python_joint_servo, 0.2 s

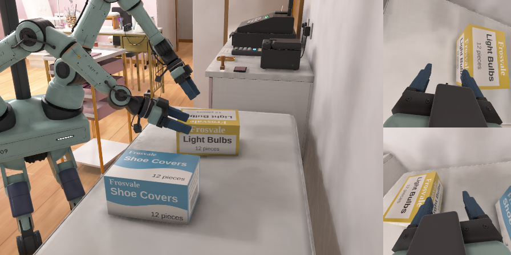R joints -62 65 -23 80 -42 -24 38, 364 397 155, 38 82 -43, 88 -46 -10, 74. L joints 33 1 -45 124 82 30 -102, 115 593 152, 49 34 -80, 71 -69 14, 74. Torso joints 255. Camera 1262 -156 583, -78 50 -39, 54 84 -1
right.servo_j([-1.074, 1.143, -0.398, 1.397, -0.725, -0.412, 0.670])
right.gripper.move(0.074)
left.servo_j([0.579, 0.019, -0.793, 2.158, 1.432, 0.527, -1.783])
left.gripper.move(0.074)
torso.move(0.255)

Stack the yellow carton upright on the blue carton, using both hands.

right.servo_j([-1.071, 1.176, -0.409, 1.375, -0.701, -0.445, 0.646])
left.servo_j([0.588, 0.040, -0.801, 2.153, 1.442, 0.553, -1.772])
